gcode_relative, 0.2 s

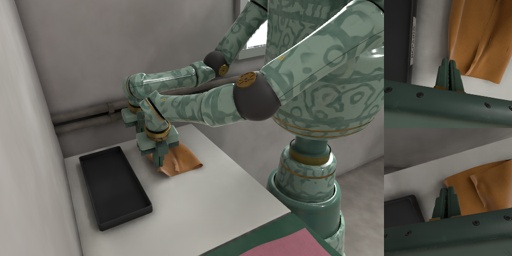R 532 -216 46, 5 -25 -97, -98 -21 0, 2. L 493 -32 46, 5 -24 -97, -98 -20 0, 2. Base. Camera 529 691 548, -17 -86 -48, -97 22 -4

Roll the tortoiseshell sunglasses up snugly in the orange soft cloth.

T1 G91 G1 X-6.1 Y-1.0 Z5.6 A0.0 B0.0 C0.0 S5.3
T2 G91 G1 X-5.9 Y-1.7 Z6.3 A0.0 B0.0 C0.0 S0.0
